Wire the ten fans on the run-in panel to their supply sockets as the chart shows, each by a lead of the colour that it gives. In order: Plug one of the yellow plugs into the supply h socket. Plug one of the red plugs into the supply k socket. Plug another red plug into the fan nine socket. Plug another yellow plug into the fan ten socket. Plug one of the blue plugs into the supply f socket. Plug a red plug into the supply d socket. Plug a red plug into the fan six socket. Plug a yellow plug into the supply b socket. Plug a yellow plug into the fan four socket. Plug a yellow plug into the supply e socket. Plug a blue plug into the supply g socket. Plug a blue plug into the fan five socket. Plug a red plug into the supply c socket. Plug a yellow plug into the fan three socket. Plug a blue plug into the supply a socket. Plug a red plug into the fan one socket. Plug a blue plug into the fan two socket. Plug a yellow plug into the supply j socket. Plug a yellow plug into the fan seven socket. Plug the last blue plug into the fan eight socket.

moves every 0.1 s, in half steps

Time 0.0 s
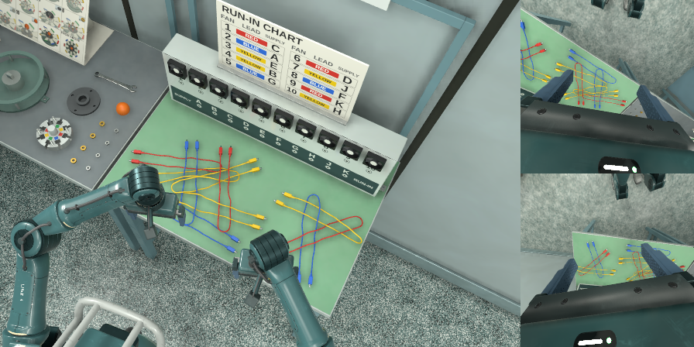C565 R514795323500600500401500512110e545775264 L449808362500600500401500511110e385788342

hold
L500500502
L500502506502500498500
L502506514504500494500
L502512526506500490500
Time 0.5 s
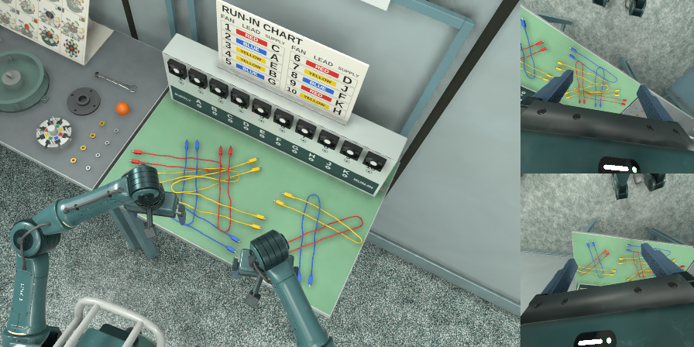C565 R514795323500600500401500512110e545775264 L449809363502600501401502511110e384788342

L502514538510500488500
L502516548514502484500
L502518556518502480500
L500520566522502478500
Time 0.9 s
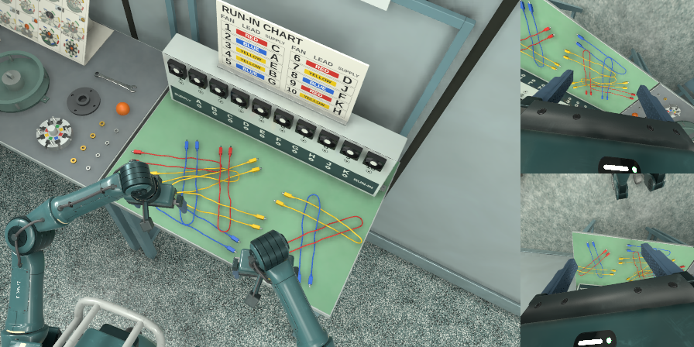C565 R514795323500600500401500512110e545775264 L450812373514598511402512513110e378792345

L498520576526504476500
L496518584530504474500
L492516590536504474500
L486514592540506474500
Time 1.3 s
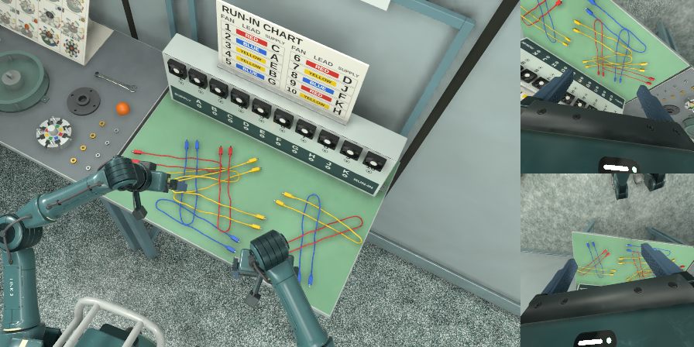C565 R514795323500600500401500512110e545775264 L448816390531590532406526520110e368799348

L480510592544510474500
L472502590550510476500e432560506
L466496584556512480500e430564500
L460492572560514482500
